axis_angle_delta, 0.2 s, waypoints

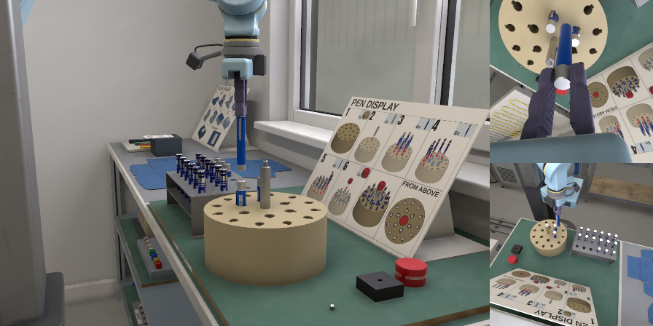R 159 -458 278, 0 0 -100, 87 -49 0, 15. Camera -627 -163 350, 92 -35 -20, -36 -93 0

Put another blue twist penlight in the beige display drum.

position: -3.9 0.8 0.0; rotation: 0.00 0.01 -1.00 23.9; gripper: 1.1
